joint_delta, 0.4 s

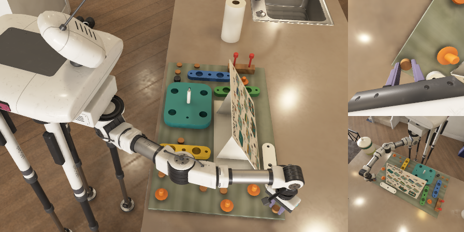R joints 26 98 -95 43 -81 93 -44, 931 -53 40, 0 0 -100, -87 49 0, 29. Torso joints 630. Base. Camera 742 -720 1226, -20 62 -76, 95 32 1

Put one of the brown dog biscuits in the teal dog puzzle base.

R599549536655528529478497
